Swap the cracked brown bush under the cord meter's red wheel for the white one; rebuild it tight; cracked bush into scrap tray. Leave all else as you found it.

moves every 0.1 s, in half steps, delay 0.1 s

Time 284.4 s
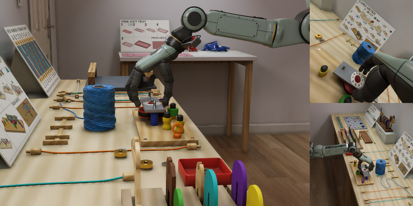C512 R495562541500600501401500489062t519516648i531596650m508596650r487549579e610509545

R499470498
R500468494
R501474481500502500500
R504480468500504500500
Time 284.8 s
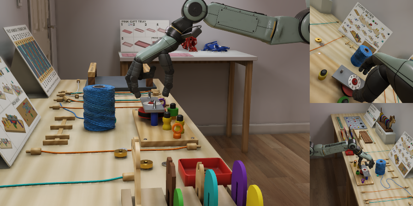C512 R495555540499600501401499490062t519516648i531596650m508596650r487549579e610509545

R506486463500504500500
R507488465500504500500
R506490469
R505492474500502500500
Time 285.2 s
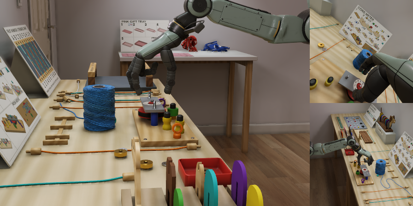C512 R496552532499600501400499493062t519516648i531596650m508596650r487549579e611509543

R503494481
R502496485499502498500
R502498491
hold
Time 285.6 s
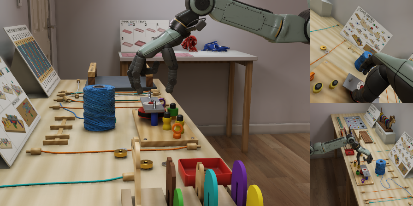C512 R497551528500600501400500495062t519516648i531596650m508596650r487549579e611509543

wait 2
Ri500502500m500499499
Rt500494501i497509501m499487494
Rt500483501i494519501m498468477
Rt500476500i491524499m499461456
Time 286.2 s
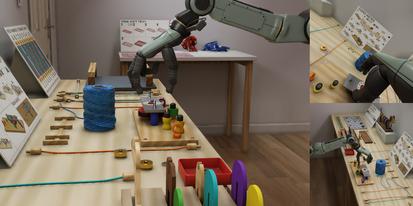C512 R497551528500600501400500494063t519514649i530599651m508593648r487549579e611509542

Rt501478498i493519497m501472450
Ri495509497m501488465
Rm501497484
Rm500499494
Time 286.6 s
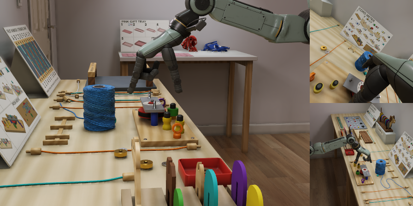C512 R497551528500600501400500494080t520489648i521622649m508554595r487549579e611509542

hold
hold
hold
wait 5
R499500490500502500500t500506501i499500500
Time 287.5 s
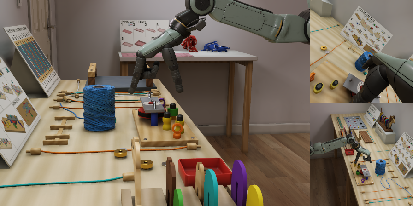C512 R497551528500600501400500494080t520487647i520620650m508553589r487549579e611509542

R501500481t499510501i499497500
R503502472500504500500t500512501i500493500
R503504466500506500500t500512500i500491499
R503504458500506500500t500511500i500490499
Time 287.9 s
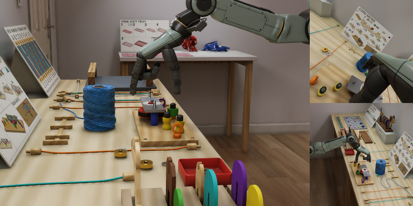C512 R497551523500600501400500497066t520498649i520614650m508553589r487549579e611509542

R504504453500508500500t500511500i500490500
R506504446500508500500t500510496i500490496
R507504442500508500500t500511489i500489490
R506506440498510501500t501510484i501490485
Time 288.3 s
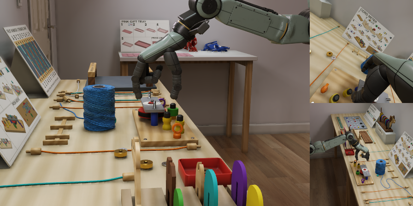C512 R498552512500600501400500503045t520512647i520600648m508553589r487549579e610509539

R504506441498510501500t501507487i502491485
R504506441500508500500t502506490i503491490
R506506440500508500500t502507495i502492496
R504504441500510500500t501505497i501497499
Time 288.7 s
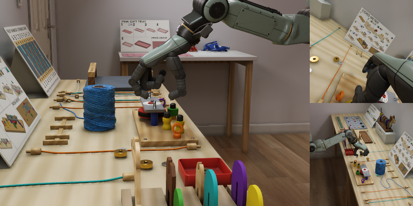C512 R499554499500600501401500510028t522523631i522587631m508553589r487549579e608508535

R502504441500510500500t500502499i500497500
R502506441500508500500
R504508439500508500500t500501500
R506514440500510500500
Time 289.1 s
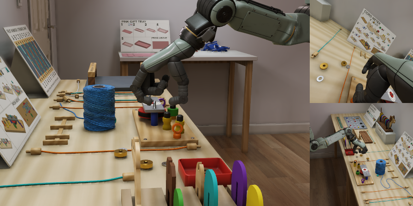C512 R500555485500600501402500518023t522526629i523583630m508553589r487549579e604507530

R509520442500510500500t500503499i500497499m500500499
R509522443498508501500t500501500i500499500m500500501
R507522444498508501500t500501500i500499500m501500500
R507524444500510500500t500501500i500501500m500500501
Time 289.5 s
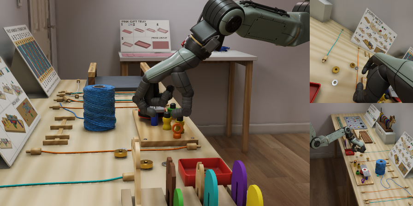C512 R502559472500600501403499525019t522529629i523582630m508552589r487549579e601504523

R505522445500510500500i500501500
R505526451500508500500t500501500
R503534460500506500500
R501540473
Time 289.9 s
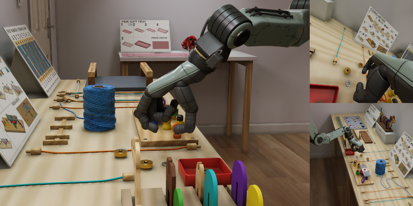C512 R503565461500600501405499532019t522530629i523582630m508553590r487549579e596501514

R500542485
R503540495
R502534499
R501528502498500501500
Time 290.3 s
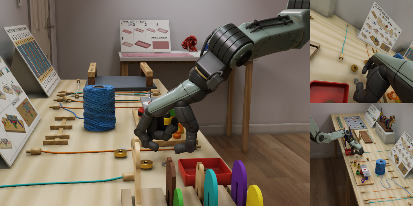C512 R503575458500600501405499532019t522530629i523583630m508553590r487549579e594498510

R501522502
R501512502
hold
hold
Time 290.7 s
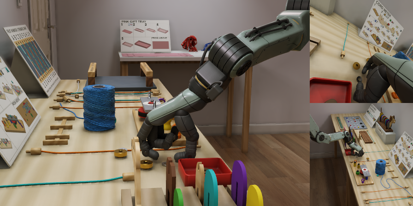C512 R503579458500600501405500533019t522530629i523583630m508553590r487549579e593498510

R500504500
R499508498
R499508498
R499508498
R499508498
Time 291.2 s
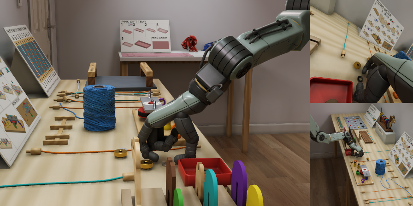C512 R503580458500600501405500533019t522530629i523583630m508553590r487549579e593497509

R498504499
R498502501
hold
hold
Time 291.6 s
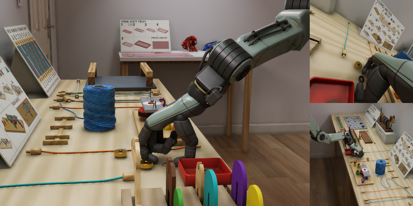C512 R503581457500600501405499532019t522530629i523582630m508553590r487549579e592497508

Rt500502500i500499501
Rt500505500i500496501
hold
Ri501495500
Rt500502500i501495500
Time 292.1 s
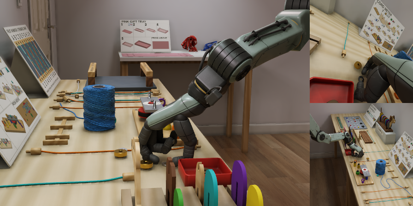C512 R503581457499600500405499533013t522534629i523579631m508553590r487549579e592497508

Ri501495500
Rt500502500i500495500
Rt500503500i500496500
Rt500503500i500496501
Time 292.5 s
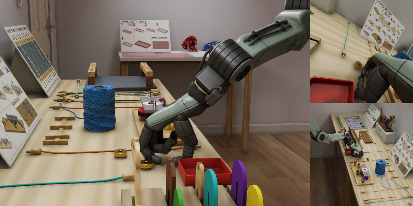C512 R503581457500600500405499533007t522536629i524573630m508553590r487549579e592497509

Rt500499499i500500501
Rt500501499i500498499m500500498r500500499
Rt500502498i500497498m500499496r500500496
Rt500503499
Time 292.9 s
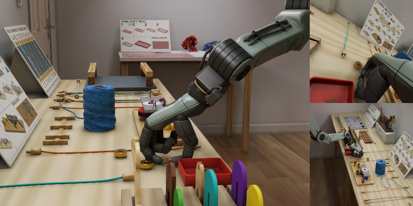C512 R503581458500600500405499533007t522537628i524572630m508553589r487549579e592497509

Ri500496499m500500496r500500496
Rt500503499m500500496r500500497
Rm500500496r500500497
Rm500500496r500501497
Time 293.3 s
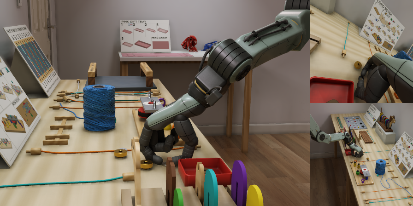C512 R503581457500600500405499533006t522537628i524572631m508552584r487549574e592497508

hold
Rm500500497r500501497
hold
Rm500501498r500501498
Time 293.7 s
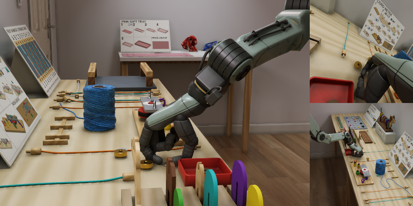C512 R503581457500600500405499533006t522537628i524572631m508552580r487550570e592497508

hold
R500500500
R500496500
R500492500
R500488500
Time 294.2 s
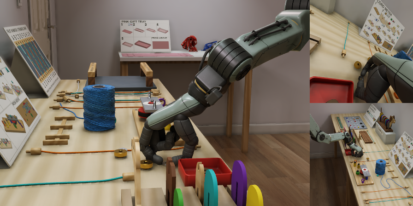C512 R503581458500600501405500533007t522537629i524572631m508553578r487551569e592497509

R500486500
R500484500
R500482500
R500484500
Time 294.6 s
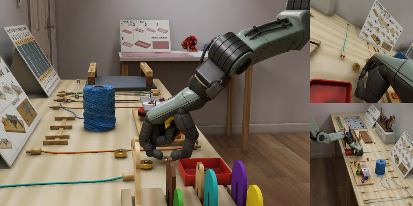C512 R503577458500600500405499532007t522537629i524572631m508553578r487551569e593498509

R500490500
hold
hold
hold
R498492501e500494500
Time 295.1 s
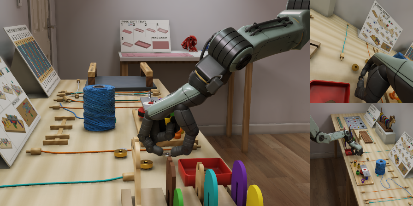C512 R503576457500600501405500533007t522537629i524572631m508553578r487551569e594498510

R500484500e500486500
R500484500e500482500
R501492502
hold
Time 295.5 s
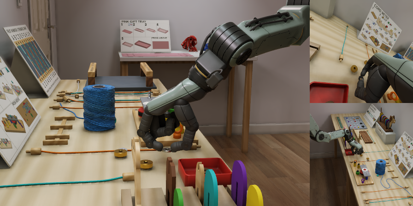C512 R503573457500600500405500532007t522537629i524572631m508553578r487551569e594495510

hold
hold
R500498500i500497499
R502490499t500502499i500498499m500500501r500500501
R502480499m500500502r500499502
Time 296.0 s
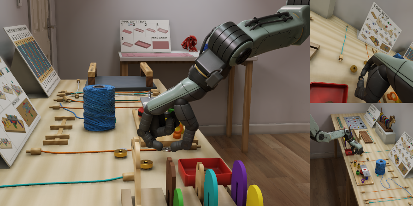C512 R503573458500600501405500533007t522537629i524572631m508553578r487551569e594495510

R501472502m500500503r500499503
R501466502
R499460502
R499454502
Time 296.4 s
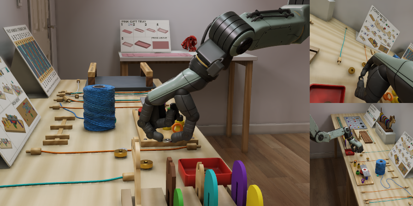C512 R503567458500600500405499533007t522537629i524572631m508553581r487550572e595496511

R499452511
R499454519502498499500
R497468534500494500500
R492484546500490500500t500503499i500496498
